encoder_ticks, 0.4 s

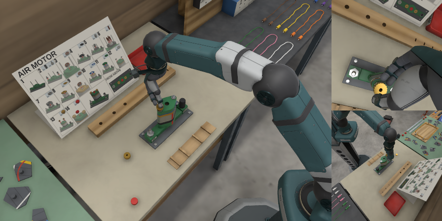R joints 40 42 66 73 26, 521 -352 175, -25 55 -80, 32 -73 -60, 28, tips 15 25 125, 21 68 125, 5 69 125. Torso joints 630. Base. Camera 514 238 964, -2 -58 -82, -100 3 0
2505,2525,2794,2875,2343,28,15,25,125,21,68,125,5,69,125,630,0,0,2048

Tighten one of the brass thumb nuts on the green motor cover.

2465,2551,2750,2893,1747,28,15,25,125,21,68,125,5,68,125,630,0,0,2048
